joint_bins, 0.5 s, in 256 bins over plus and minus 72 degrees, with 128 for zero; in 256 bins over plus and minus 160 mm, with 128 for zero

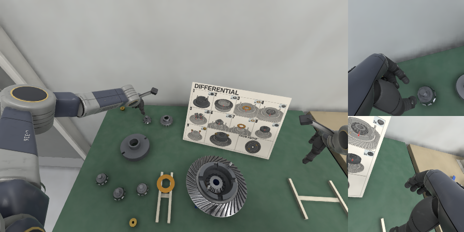R joints 86 44 -64 112 25 -94 35, 419 -450 220, 0 0 -100, 77 -64 0, 83, tips 15 -2 124, 21 96 125, 4 96 125, -13 97 121, -27 96 107. L joints 24 84 -120 54 65 -37 77, 695 202 102, 5 -13 -99, -94 -34 0, 15, tips 15 -25 125, 15 -67 125, 6 -44 74, -10 -40 66, -22 -39 60. Torso joints 700. Base. Camera 113 3 710, 67 4 -74, 5 -100 0

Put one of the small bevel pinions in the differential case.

128 128 128 128 128 128 128 221 128 128 128 128 128 128 128 128 128 128 128 128 128 128 128 125 124 128 123 127 129 128 40 128 128 128 128 128 128 128 128 128 128 128 128 128 128 128 128 128 128 128
